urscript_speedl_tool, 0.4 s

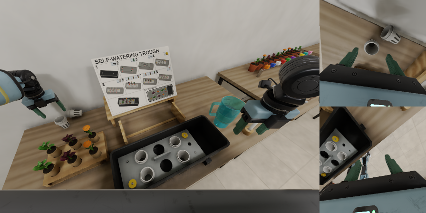R 303 340 217, 0 100 1, 100 0 0, 69. L -573 470 415, 0 100 0, 82 0 57, 81. Base. Head 0 46. Camera 1413, 0 72 70, 100 0 0

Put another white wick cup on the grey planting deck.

speedl(in_tool([0.000, 0.000, 0.000, 0.00, 0.00, 0.00]), a=5) # right
rq_move(95) # right
speedl(in_tool([-0.009, -0.007, 0.096, 0.00, 0.00, 0.00]), a=5) # left
rq_move(84) # left
set_base([0.000, 0.000, 0.000])
set_head([0.00, 0.00])
